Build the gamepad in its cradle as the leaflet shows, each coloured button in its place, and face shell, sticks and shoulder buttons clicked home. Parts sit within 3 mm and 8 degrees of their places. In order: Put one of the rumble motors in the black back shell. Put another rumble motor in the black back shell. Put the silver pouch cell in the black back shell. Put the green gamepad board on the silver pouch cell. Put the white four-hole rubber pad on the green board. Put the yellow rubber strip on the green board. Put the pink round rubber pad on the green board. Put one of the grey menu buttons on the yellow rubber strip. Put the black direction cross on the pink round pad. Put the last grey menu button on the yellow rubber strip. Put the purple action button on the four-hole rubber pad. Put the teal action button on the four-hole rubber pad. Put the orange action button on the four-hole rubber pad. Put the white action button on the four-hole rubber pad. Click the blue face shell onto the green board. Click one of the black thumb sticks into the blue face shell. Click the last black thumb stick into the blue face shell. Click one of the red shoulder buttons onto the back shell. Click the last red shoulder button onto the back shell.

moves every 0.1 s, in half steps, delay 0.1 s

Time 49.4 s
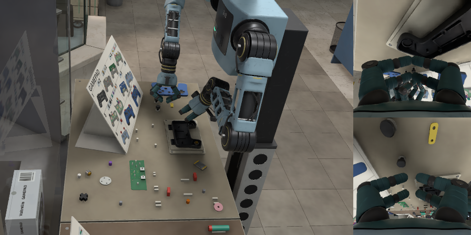C536 R516753625498594466600501495012t519486609i519514609m481514609r481487609e521656705 L541753607463587534431499428000t519506608i519493608m481494608r481506608e569702513

L508510503
L502518498
L502520498
L500518498
L502512498
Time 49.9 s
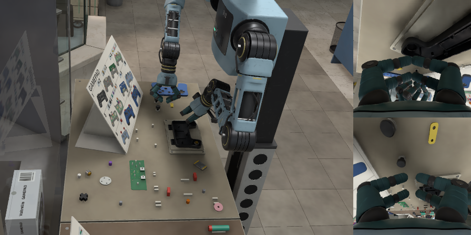C536 R516753625498594466600500495012t519486609i519514609m481514609r481487609e522656705 L541756608464587534430499428000t519506608i519493608m481494608r481506608e569702513

hold
hold
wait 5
L500500502
L498500502
L496500504
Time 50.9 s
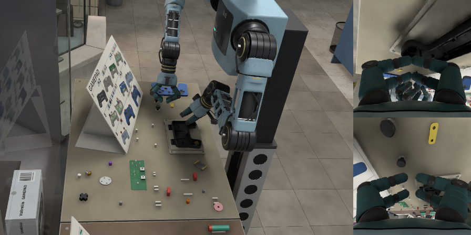C536 R516753625498594466600501495012t519486609i519514609m481514609r481487609e522656705 L541757608464587534430499428000t519506608i519493608m481494608r481506608e569702514

hold
L500504502
L500506500
L502506498
L502506498
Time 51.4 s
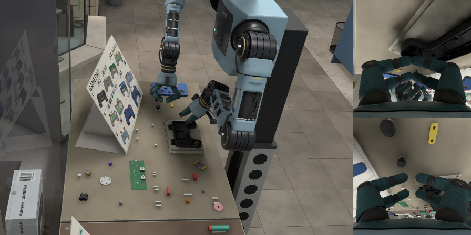C536 R516753625498594466600500495012t519486609i519514609m481514609r481487609e522656705 L540758609464587534430499428000t519506608i519493608m481494608r481506608e569702514

hold
hold
hold
hold
L502500498
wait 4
L502498498
L500496500
hold
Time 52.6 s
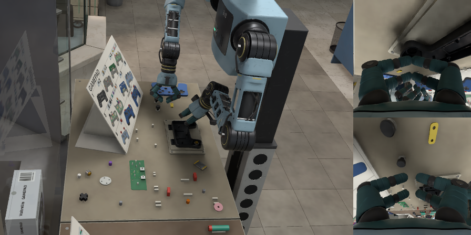C536 R516753625498594466600501495012t519486609i519514609m481514609r481487609e522656705 L540759609464587534430499428000t519506608i519493608m481494608r481506608e569702514

L500498502
L500500502
L500502502
L500504500
L502506498
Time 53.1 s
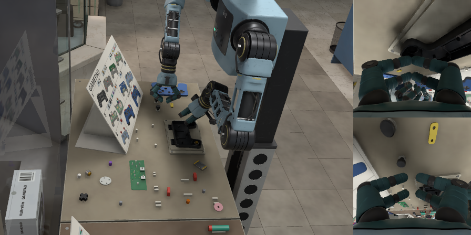C536 R516753625498594466600501495012t519486609i519514609m481514609r481487609e522656705 L540759609464587534430499428000t519506608i519493608m481494608r481506608e568703515

hold
L504504496
hold
L505502494
hold
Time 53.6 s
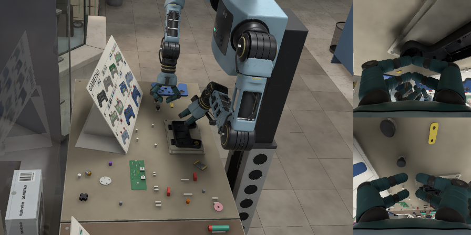C536 R516753625498594466600501495012t519486609i519514609m481514609r481487609e522656705 L540760609464587534430499428000t519506608i519493608m481494608r481506608e569702515

L505500494
hold
hold
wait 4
L502494498
L502490498
